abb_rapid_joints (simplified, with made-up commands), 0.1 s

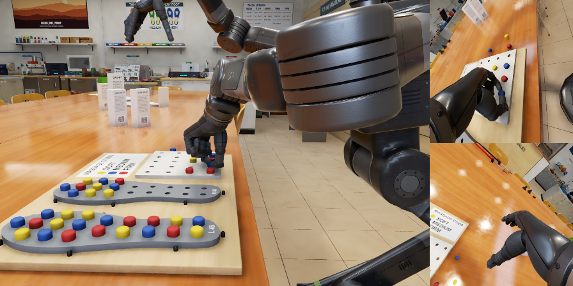R joints 112 27 -64 86 -113 102 -129, 582 -118 323, 0 0 -100, 100 0 0, 96, tips 15 -12 123, 21 106 124, 4 106 125, -13 107 122, -28 104 102. L joints 86 55 -89 131 62 -53 26, 397 100 18, 0 0 -100, -57 82 0, 5, tips 18 -33 106, 19 -60 108, 6 -45 63, -10 -42 56, -22 -42 51. Torso joints 179. Camera 346 770 230, 6 -97 -22, -100 -6 1
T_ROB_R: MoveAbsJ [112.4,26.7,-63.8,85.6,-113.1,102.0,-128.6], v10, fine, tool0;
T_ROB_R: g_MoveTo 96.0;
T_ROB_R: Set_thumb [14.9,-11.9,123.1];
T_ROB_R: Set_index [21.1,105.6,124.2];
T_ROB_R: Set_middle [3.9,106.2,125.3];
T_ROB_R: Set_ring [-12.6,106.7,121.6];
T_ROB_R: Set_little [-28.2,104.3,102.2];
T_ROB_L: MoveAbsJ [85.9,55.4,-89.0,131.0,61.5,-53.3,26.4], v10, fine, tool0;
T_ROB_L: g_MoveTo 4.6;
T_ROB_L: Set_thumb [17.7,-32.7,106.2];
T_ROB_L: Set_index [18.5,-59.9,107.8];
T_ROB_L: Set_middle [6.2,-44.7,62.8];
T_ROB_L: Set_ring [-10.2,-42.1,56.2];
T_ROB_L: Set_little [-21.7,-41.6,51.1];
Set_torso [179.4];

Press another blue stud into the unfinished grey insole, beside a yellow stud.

T_ROB_L: MoveAbsJ [86.5,55.5,-88.7,131.3,62.3,-53.8,26.4], v30, fine, tool0;
T_ROB_L: g_MoveTo 0.0;
T_ROB_L: Set_thumb [18.0,-39.2,103.2];
T_ROB_L: Set_index [20.1,-52.0,103.8];
T_ROB_L: Set_middle [6.2,-44.7,62.7];
T_ROB_L: Set_ring [-10.3,-43.0,55.3];
T_ROB_L: Set_little [-21.3,-41.6,51.0];
